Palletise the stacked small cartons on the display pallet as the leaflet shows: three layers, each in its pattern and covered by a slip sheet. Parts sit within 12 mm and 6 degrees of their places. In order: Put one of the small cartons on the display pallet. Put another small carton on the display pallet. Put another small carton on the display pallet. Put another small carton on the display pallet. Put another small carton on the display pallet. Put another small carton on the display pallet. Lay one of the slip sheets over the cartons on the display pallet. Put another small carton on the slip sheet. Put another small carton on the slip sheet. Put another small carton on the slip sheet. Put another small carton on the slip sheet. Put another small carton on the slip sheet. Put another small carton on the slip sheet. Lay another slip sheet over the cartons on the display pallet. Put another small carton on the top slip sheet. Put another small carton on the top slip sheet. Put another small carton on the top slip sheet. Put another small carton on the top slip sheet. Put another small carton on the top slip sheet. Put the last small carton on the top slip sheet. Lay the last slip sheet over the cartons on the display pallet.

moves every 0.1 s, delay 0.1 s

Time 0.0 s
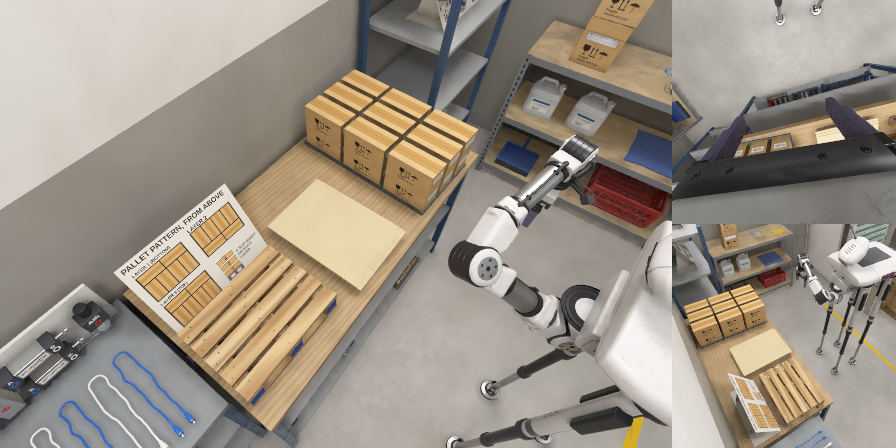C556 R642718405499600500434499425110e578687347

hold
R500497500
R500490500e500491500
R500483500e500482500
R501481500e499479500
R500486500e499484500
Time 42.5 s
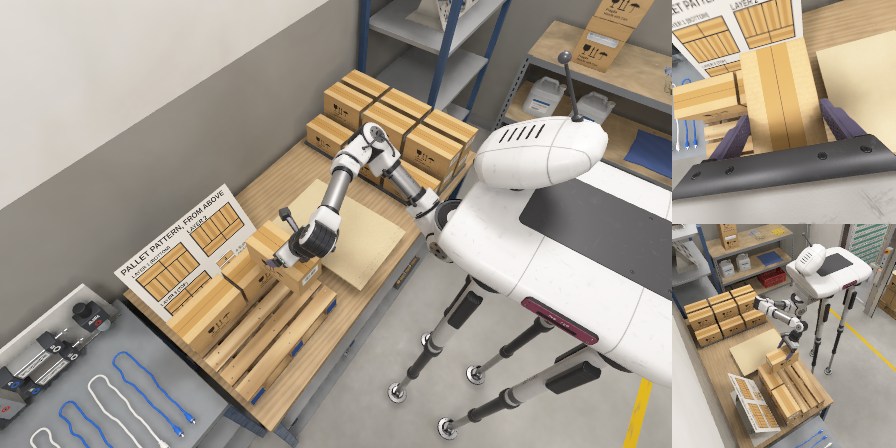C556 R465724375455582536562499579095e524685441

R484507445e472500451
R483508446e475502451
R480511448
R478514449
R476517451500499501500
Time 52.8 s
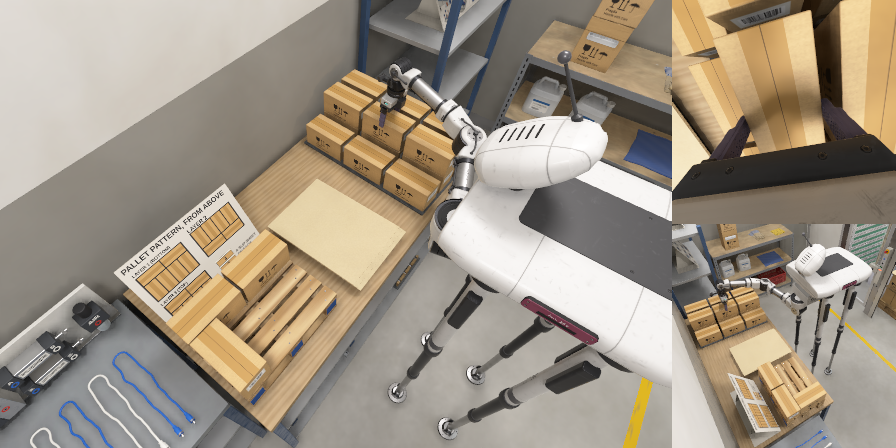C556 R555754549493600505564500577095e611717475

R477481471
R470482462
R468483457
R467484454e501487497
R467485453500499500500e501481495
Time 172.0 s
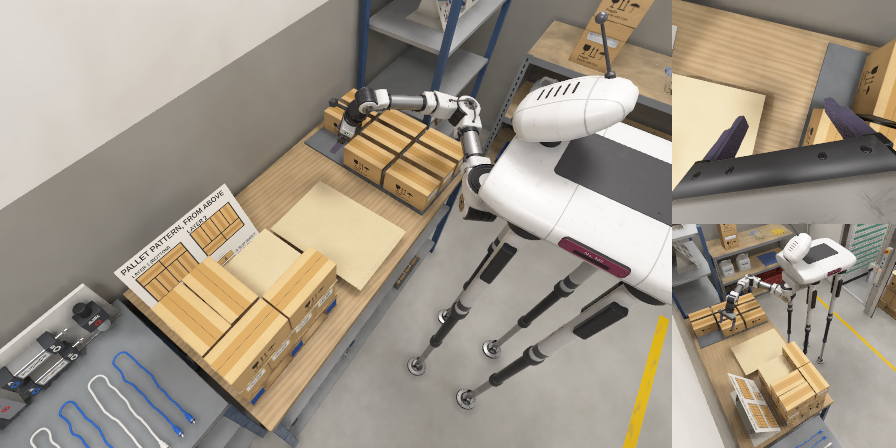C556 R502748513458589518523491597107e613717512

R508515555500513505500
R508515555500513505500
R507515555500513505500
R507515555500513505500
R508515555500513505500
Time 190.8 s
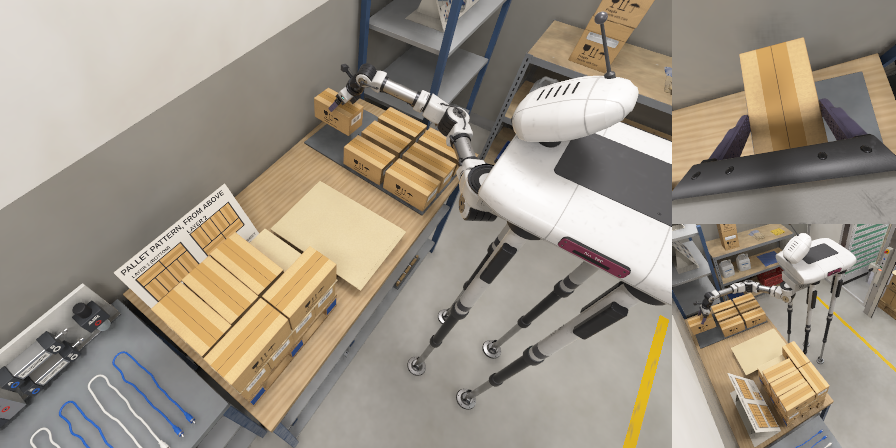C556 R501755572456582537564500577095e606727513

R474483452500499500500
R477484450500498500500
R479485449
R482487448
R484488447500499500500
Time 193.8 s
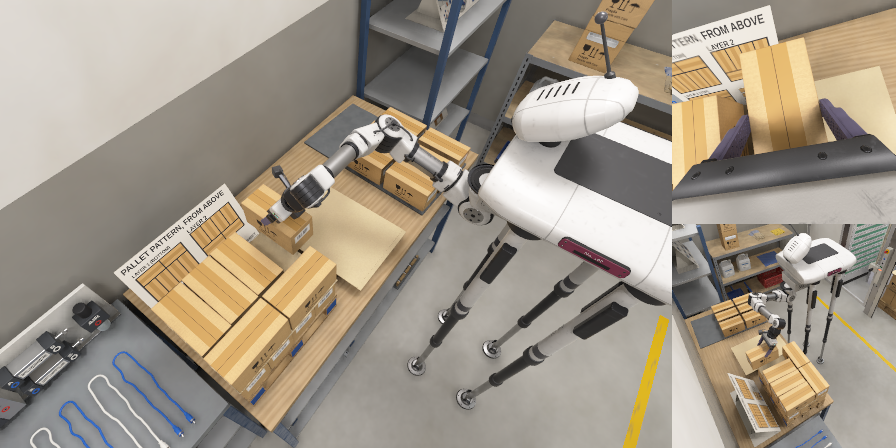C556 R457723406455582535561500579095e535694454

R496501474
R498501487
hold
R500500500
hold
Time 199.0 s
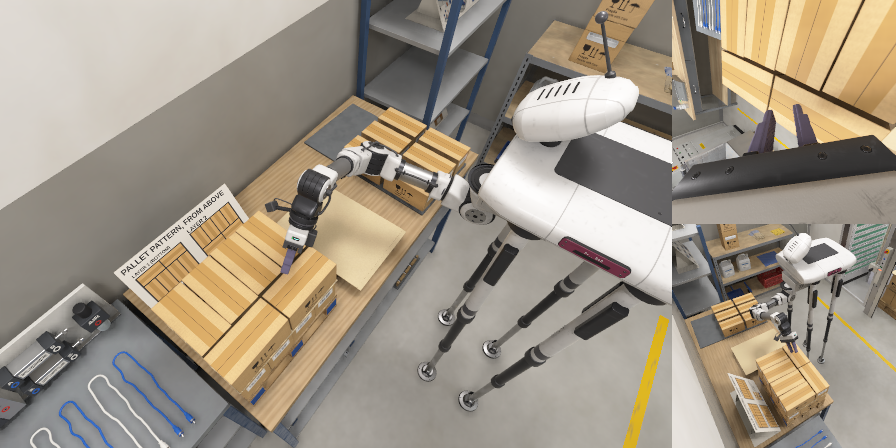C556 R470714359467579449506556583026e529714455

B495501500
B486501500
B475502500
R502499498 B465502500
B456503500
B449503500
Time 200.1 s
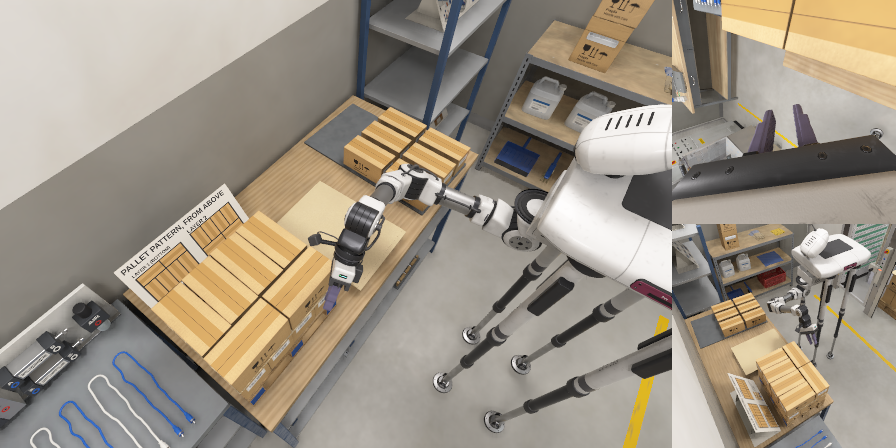C556 R500715332467579449506556583026e559715429

B429505500
B431504500
B435504500
B440504500
B446504500
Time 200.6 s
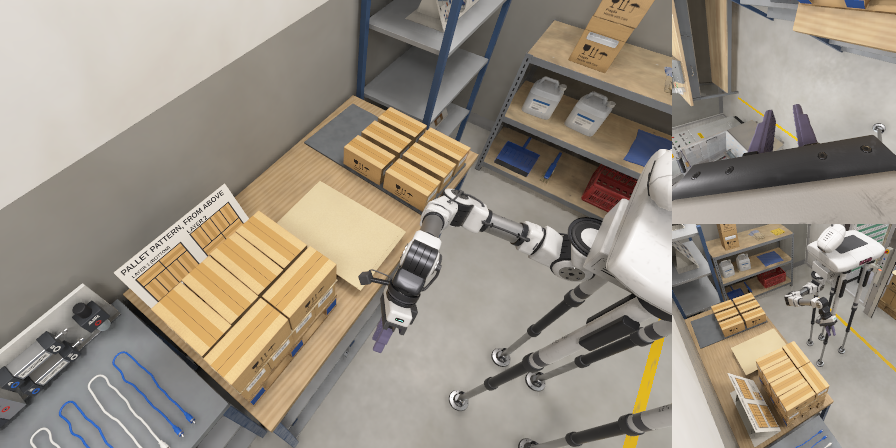C556 R527714308467579449506556583026e586714405

B454503500
B463502500
B472502500
B482501500
B492501500
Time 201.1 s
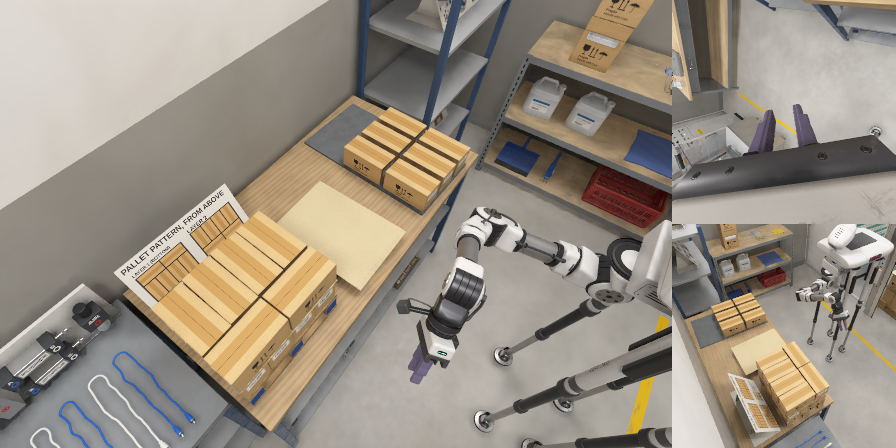C556 R544714293467579449506556583026e603714390

hold
hold
hold
hold
hold
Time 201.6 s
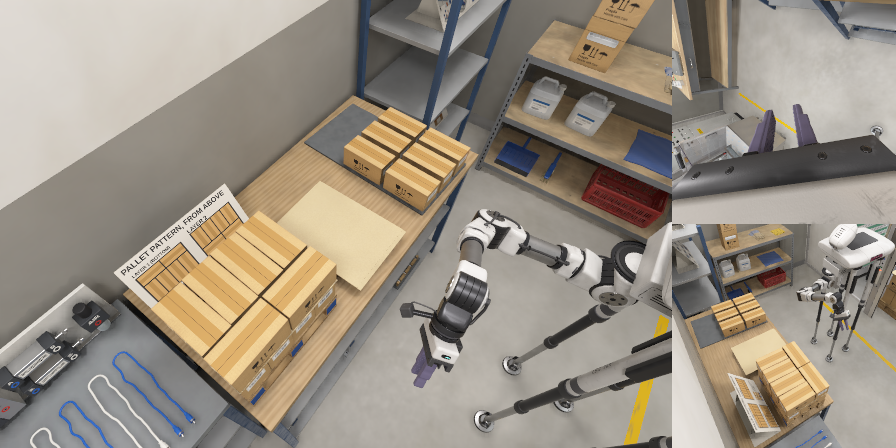C556 R545715292467579449506556583026e605714388

hold
hold
hold
R501500498498499500500
R501501496496497500500e501502504
R501502494494496500500e501503505
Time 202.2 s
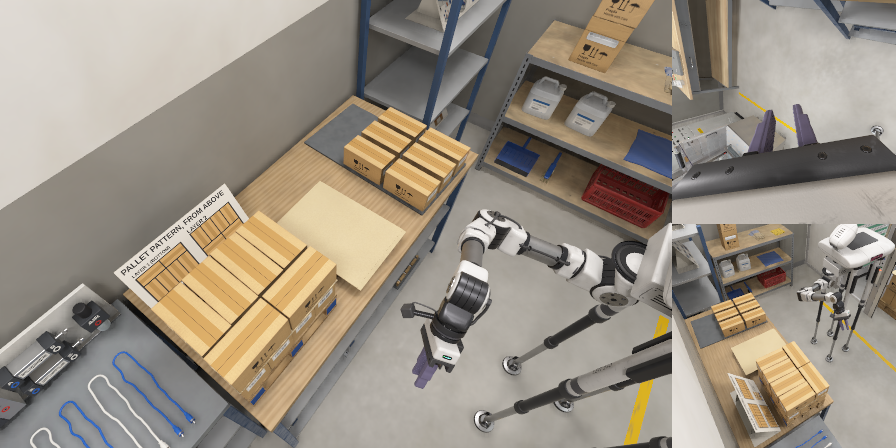C556 R546715292467579448505557582026e605715388

R502501491492495500500e502505507
R503500489489494500500e504506511
R502499489487494501500e504508512
R502497490484493501500e504510513
R502494489482494501500e506512516
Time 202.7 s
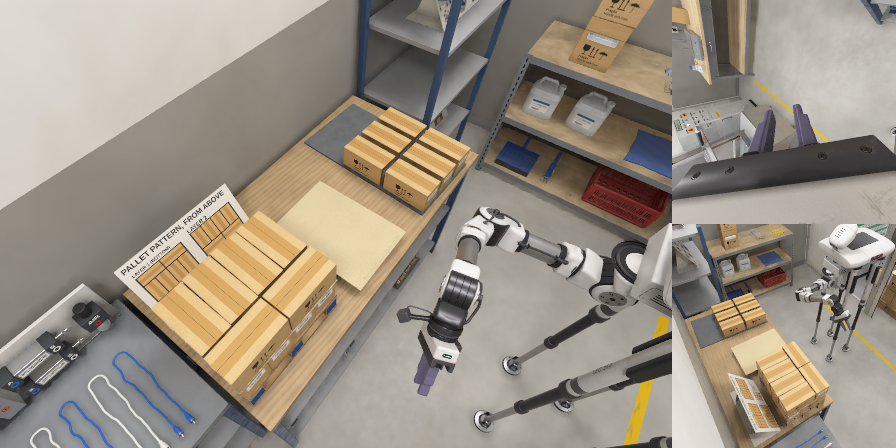C556 R547715286473567431497571570026e607719394

R501491491479495501500e507510517
R500488494477496501500e508512518
R496485499475499501500e509514519
R491482504473502501500e511516521
R486479511472505501500e512517521
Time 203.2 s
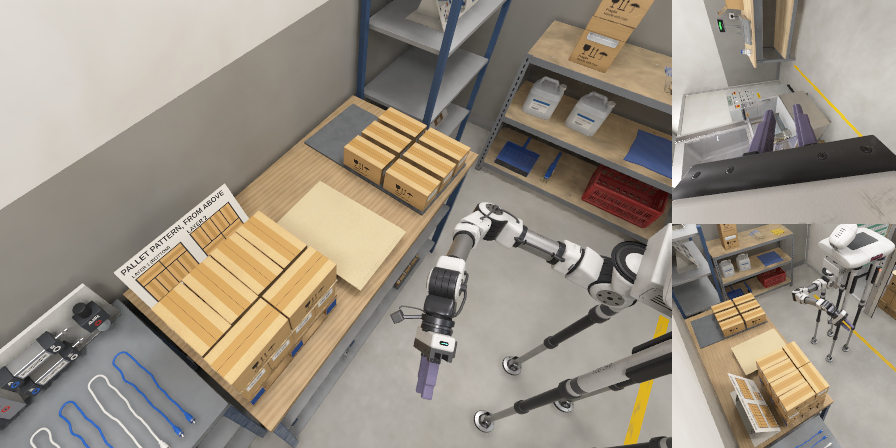C556 R547709283477538410492591541026e610723401

R481478520472508501500
R475480529472513500500e515518522
R469484539472517499500e518511524
R464489550474521498500e519514523
R461497559476524496500e518519520
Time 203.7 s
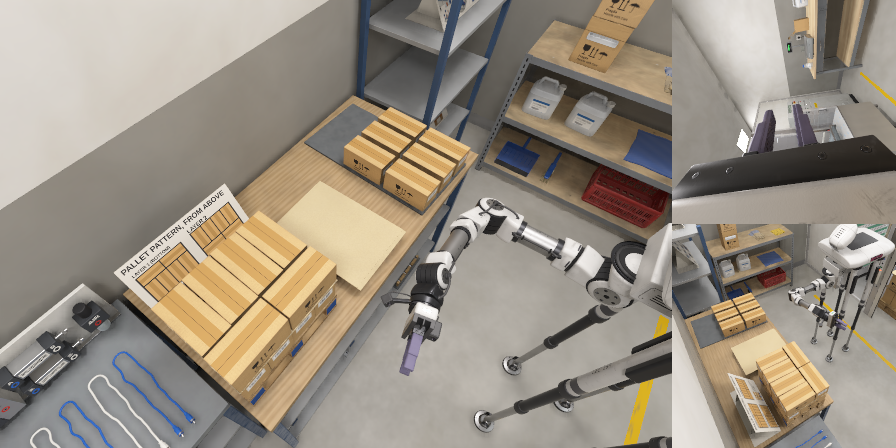C556 R534699298456487411494599489026e619734414

R459508567478528494500e519520519
R460518575480531492500
R464530581483532489500e521517518
R470541584487532486500e522518517
R478552584490532484500e521516515
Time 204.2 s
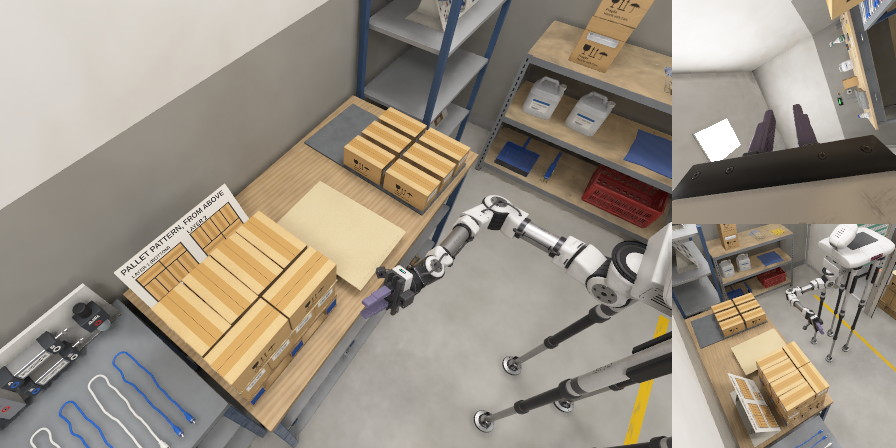C556 R516705331420471448493591460026e627741422

R487561582493532482500e520515513
R497566578496531480500e520514512
R506569575500529478500e520513511
R515568571505527478500e521512511
R523566567509524477500e520509510
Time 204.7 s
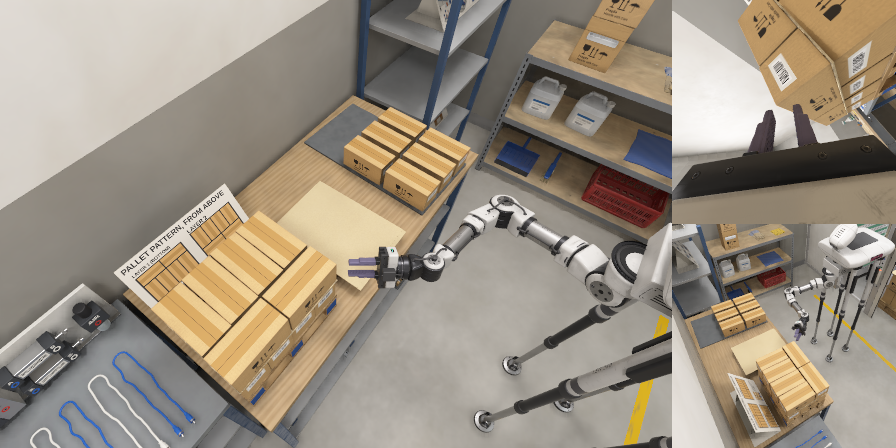C556 R511737373400499501498588453026e639750429

R529561560511521477500e519508509
R532556552511518477500e517507508
R533550544509515478500e515507506
R532542537508512480500e513505505
R530534529507509483500e511504504
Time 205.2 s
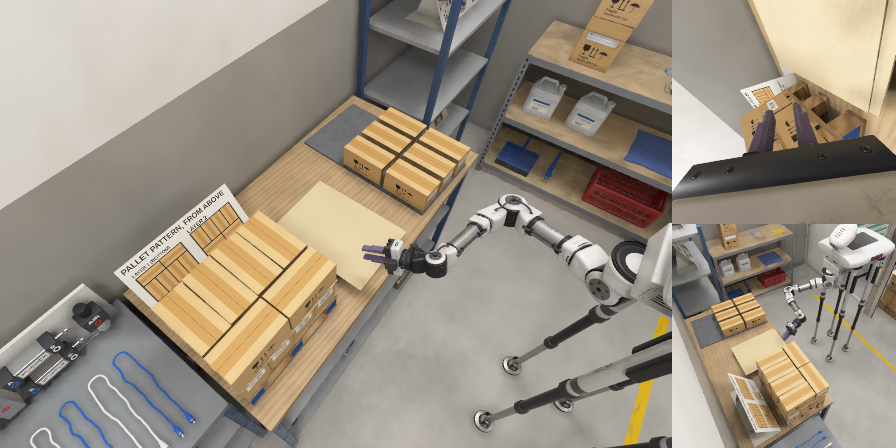C556 R527770405416536540523591466026e651755434

R526527522505507485500e509503503
R521521516504506488500e506502502
R515514511503504492500e504502501
R508507506502502496500
R503502503
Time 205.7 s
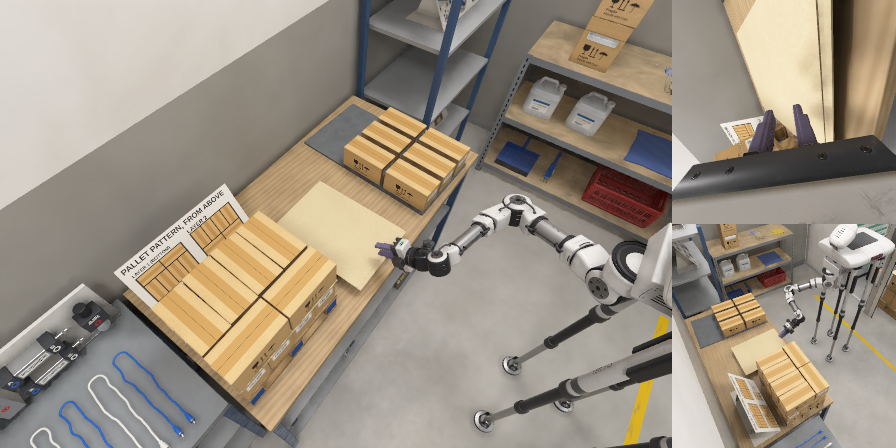C556 R538782413429549551539587470026e654757435

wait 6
R499500500
hold
hold
R500501500
R499506501
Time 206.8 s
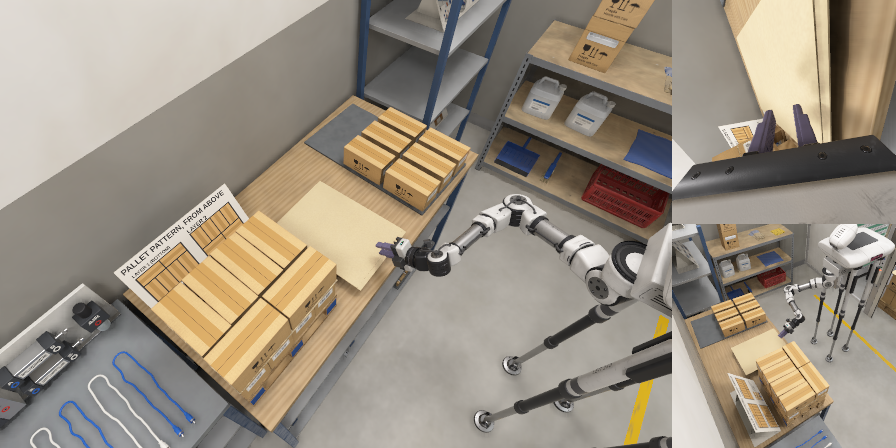C556 R539783414430550552540587471026e654757435

R498512502
R497515502
R497515501
R498512500
R499509500
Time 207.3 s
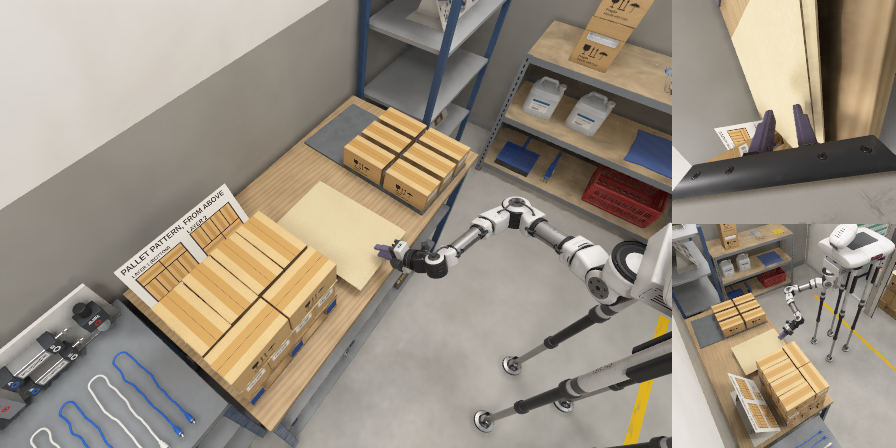C556 R538789415430550552540587470026e654760434

hold
hold
R500501500
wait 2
R504501497
R507501494
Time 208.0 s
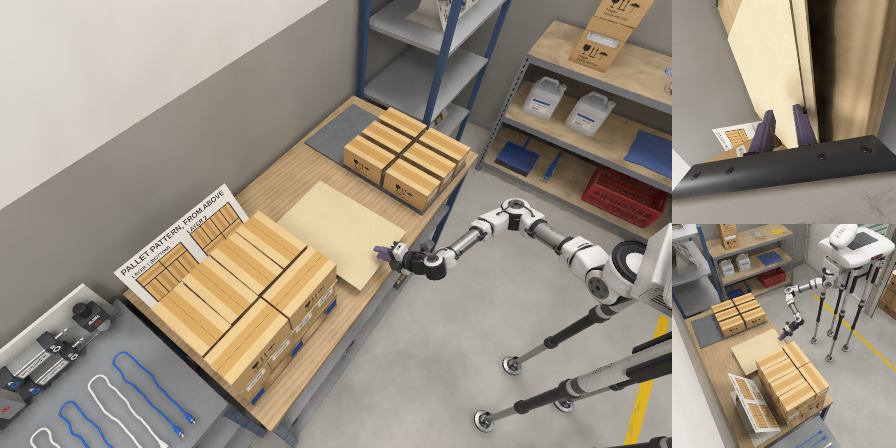C556 R538790415430549552540587470025e654761434

R511501492
R513501491
R515501489e505500502
R514500489
R512500491
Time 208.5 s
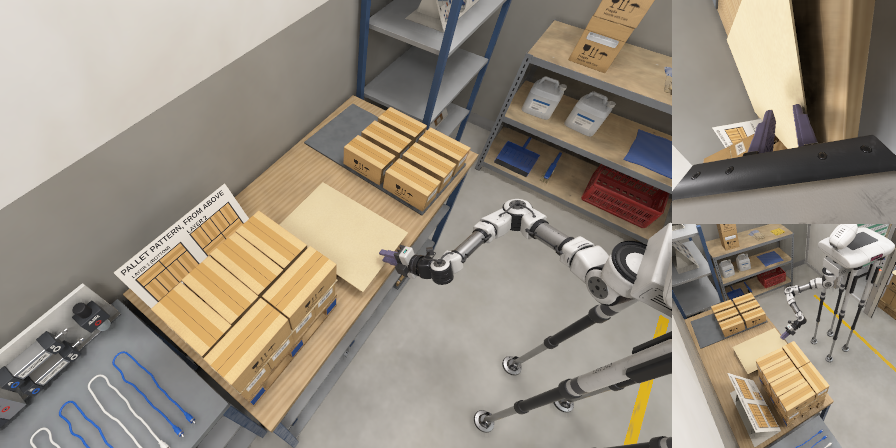C556 R543790411430549552540587471026e656762434

R510500493
R506498495
R504496497
R510497492
R517500488
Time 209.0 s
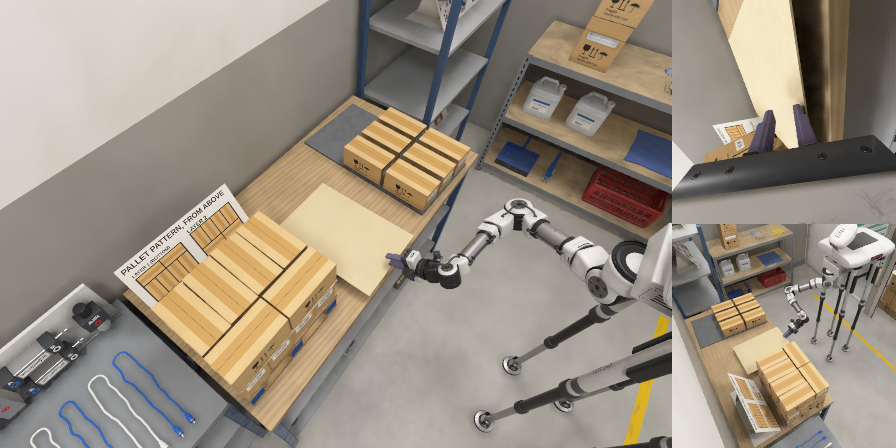C556 R548790407430550552540587470026e658762435

R514507490
R506514495
R501518499
R499516501
R499509501
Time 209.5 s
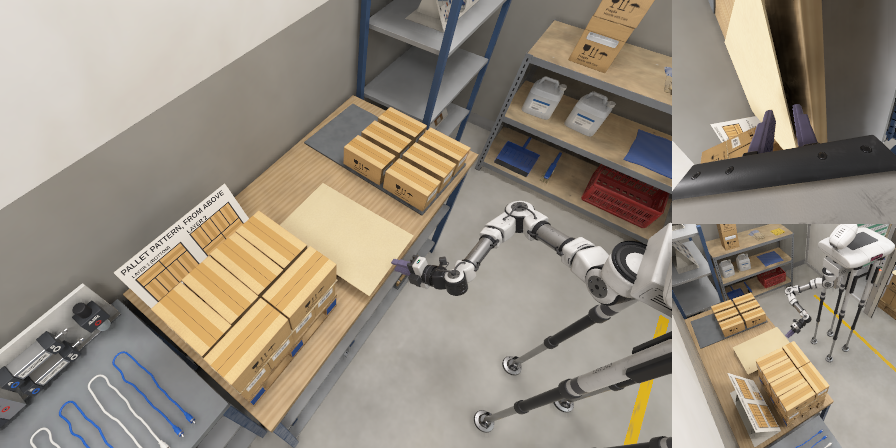C556 R553795403430550552540587470026e660766434

hold
R500501500
hold
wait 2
R495500504e497495501
R491500507
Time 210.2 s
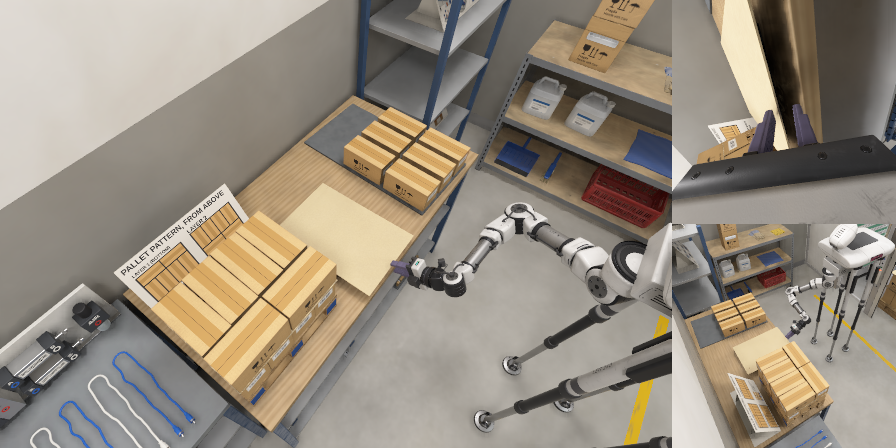C556 R552797404430550552540587470026e660766434

R490500508
R492500506
hold
R499500501
hold
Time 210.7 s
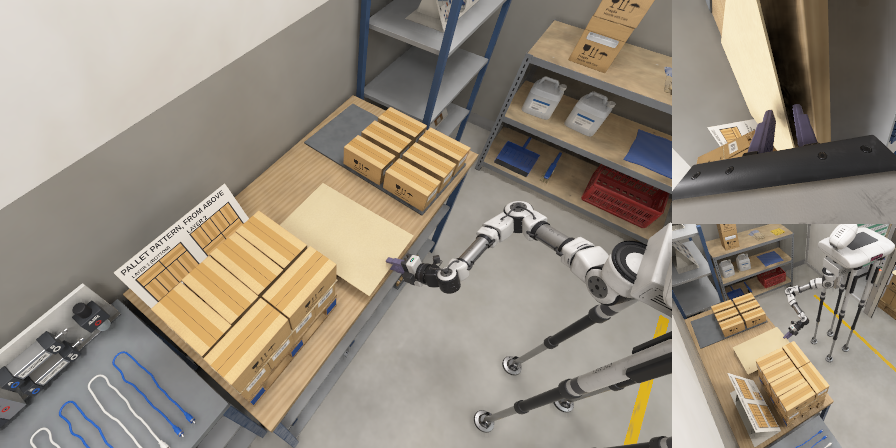C556 R549796407430550552540587470026e659765434

R500500500500499499474
hold
R500500500500500500500
hold
R500501500
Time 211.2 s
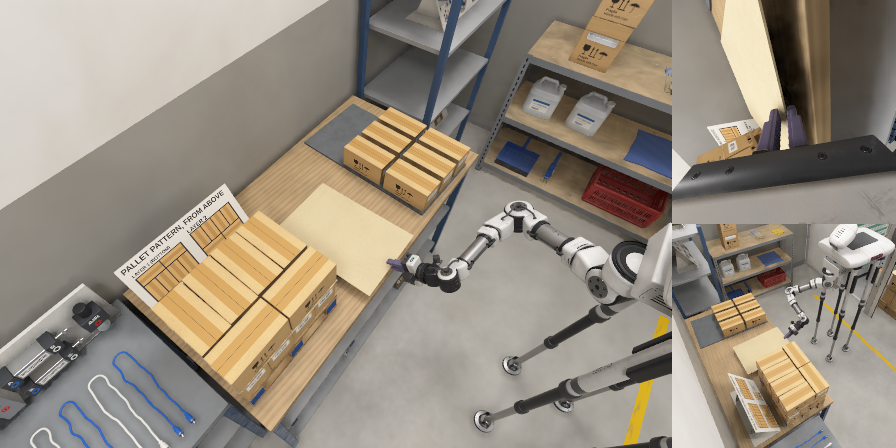C556 R549796407430549552540587471010e659765434

hold
R500497500501500501500
R499489500505500506500
R498482501508500510500
R498477501510499513500
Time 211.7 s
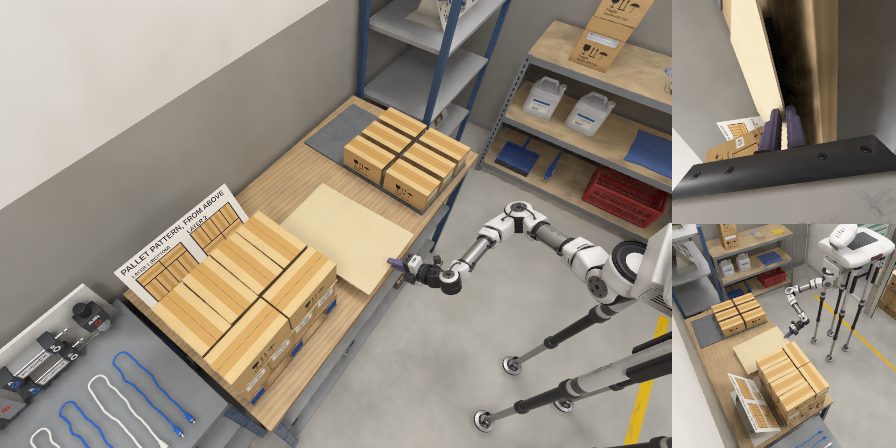C556 R548793407427541554533591475008e659765434

R498473502511499514500
R497471502511500515500
R497470502509500511500e497492503
R499471501504500505500e497488504
R504469505501499501500e505484508
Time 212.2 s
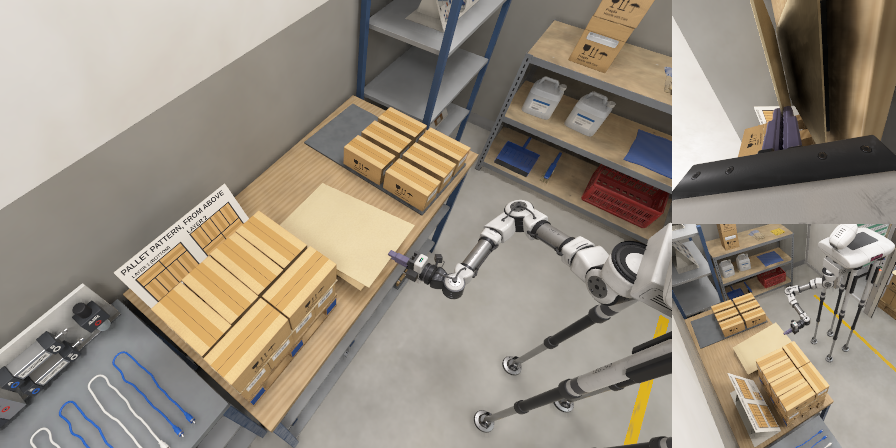C556 R547779408420514559511599492002e660764435

R513469512500498500500e519482513
R522470522500494501500e541478519
R530473530500490501500e563474521
R533476534500486502500e579469518
R532477534500483502500
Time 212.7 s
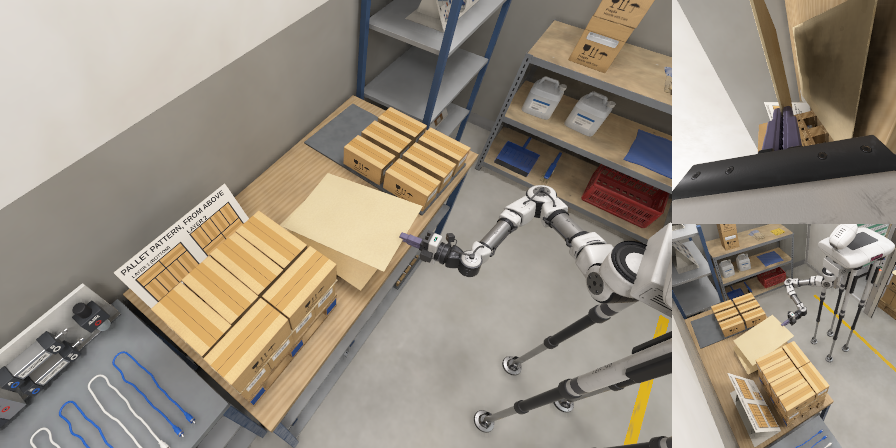C556 R557764417414513550511599493002e675754442

R529475531499482502500
R526471530499481502500
R523466527500481502500
R521462526500482502500
R519459523500482502500
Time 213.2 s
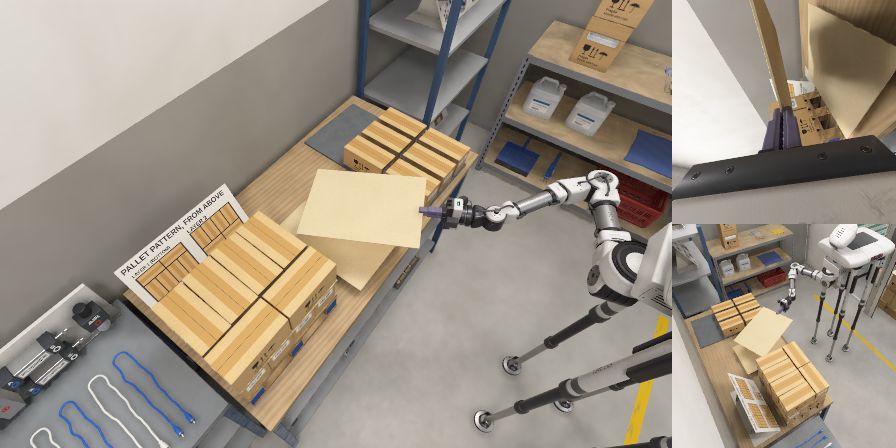C556 R572747433402510515509599496002e719731441

R517456520500481502500
R516454516500481502500
R515452513499481502500
R514451509499481502500
R514450505499482503500
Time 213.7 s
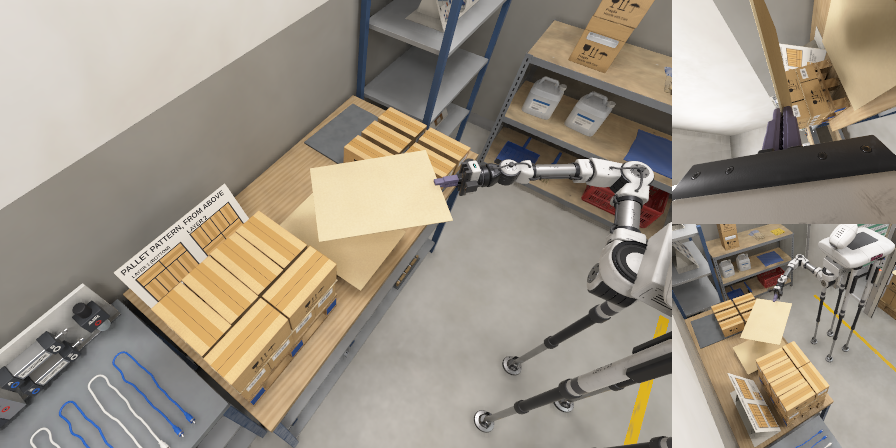C556 R581723441402507480508600498002e727716436

R514450499500482503500
R514450493499481503500
R514451486499481502500
R514453478499481502500
R513459469500482502500
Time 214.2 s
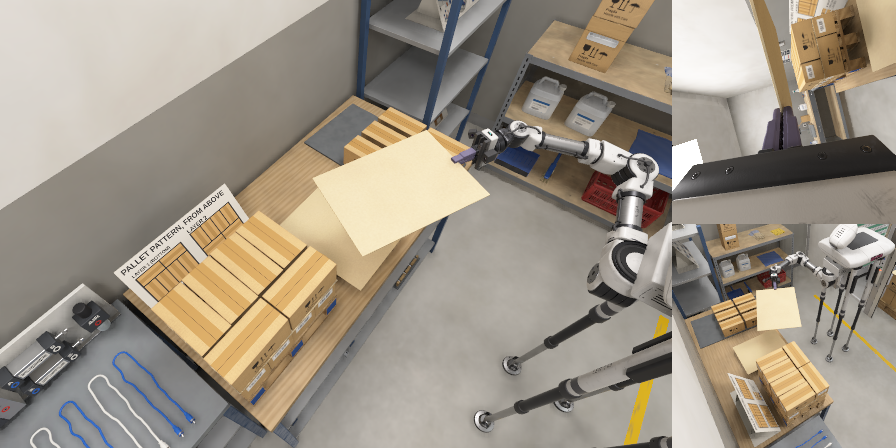C556 R588700438413504451505600500002e724710436

R512469462499482503500
R509484457499483503500
R505501456499484502500
R501518459499486501500
R498531464500489501500e490517507
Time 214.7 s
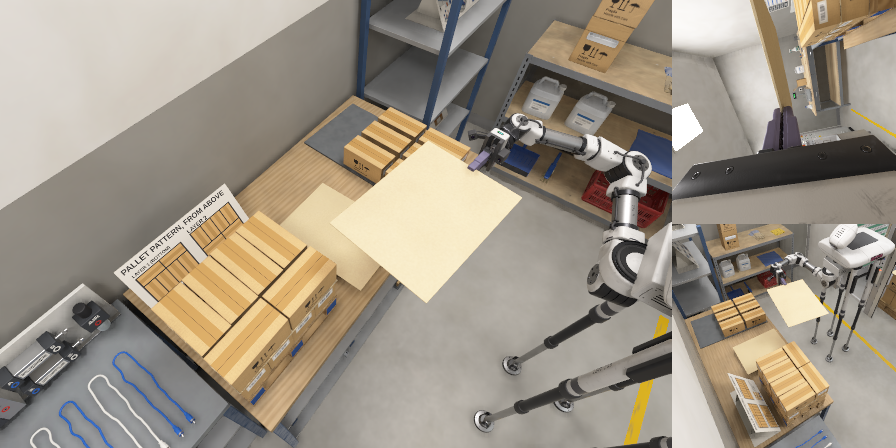C556 R593692415433501426501600500002e718711439

R496534473500493501500
R496528481500496501500
R497519490
R499509496500499500500
hold
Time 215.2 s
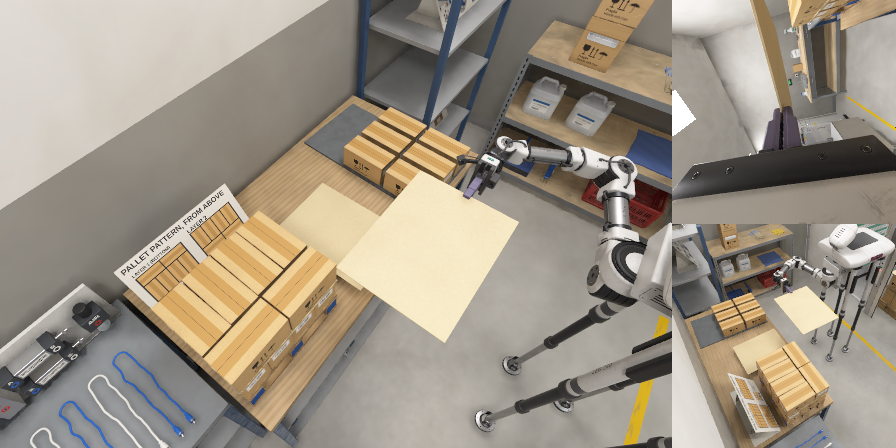C556 R591704406439500421500600500002e716717441

hold
hold
B503502500
B508507500
B513513500
B518518500
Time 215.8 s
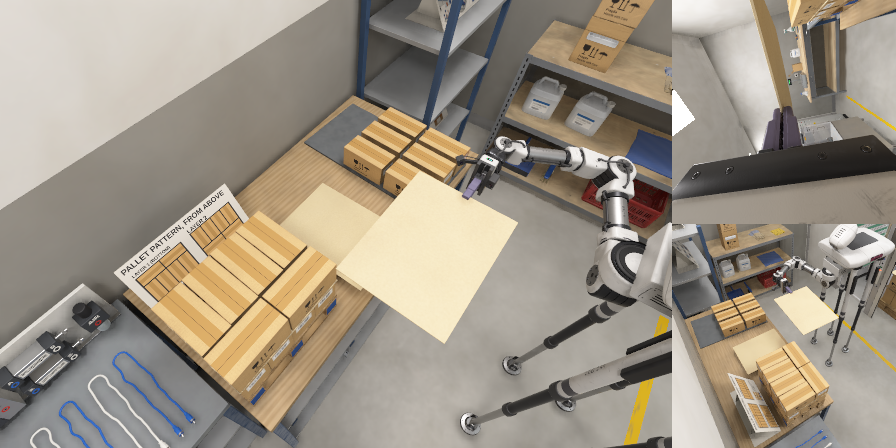C556 R589704406439500421500600500002e712718440

B524522500
B529527500
B533531501
B536535501
B539538501
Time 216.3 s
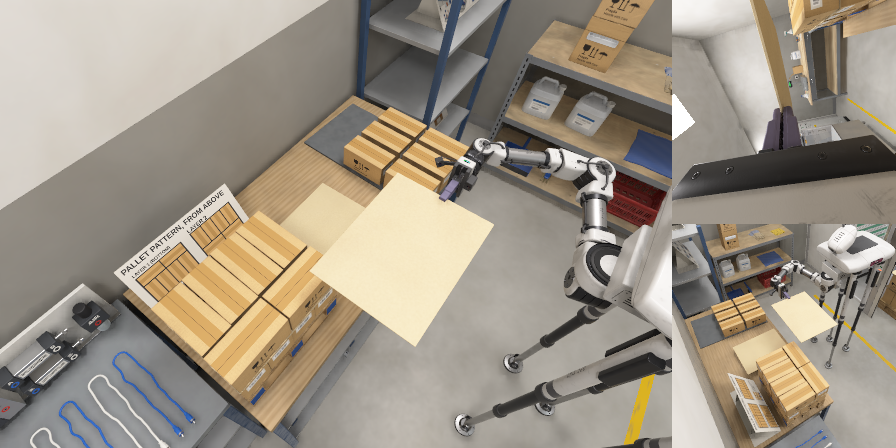C556 R569704404439501421500600500002e690718438

B542540500
B544542500
B546544500
B547545500
B547545501
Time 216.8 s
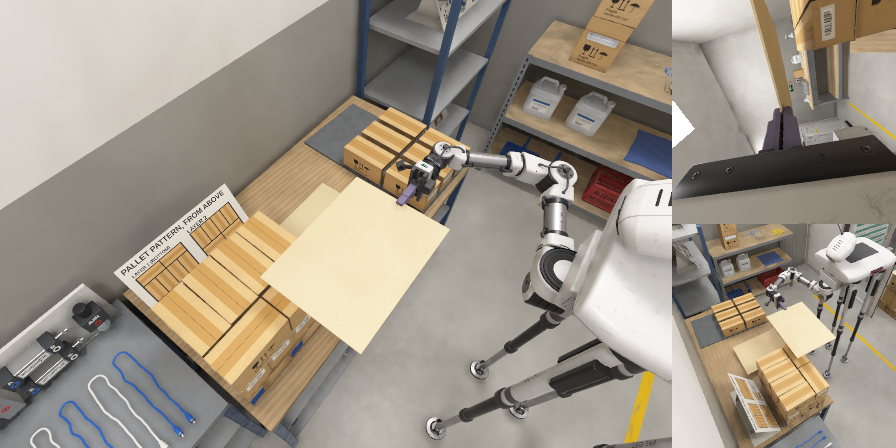C556 R541704401439500421500600500002e665718435

B547544501
B546543501
B544541500
B541539500
B538537500
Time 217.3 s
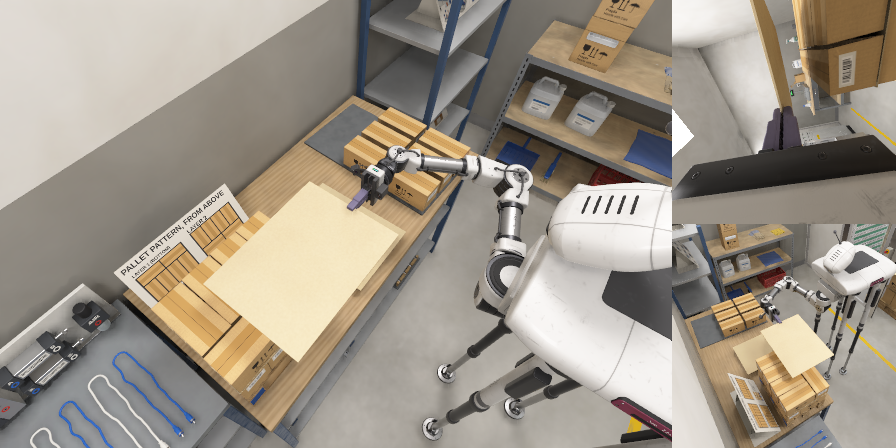C556 R505705397439501420500600500002e626718431

B535534500
B531530500
B527525501
B522520501
B517516500
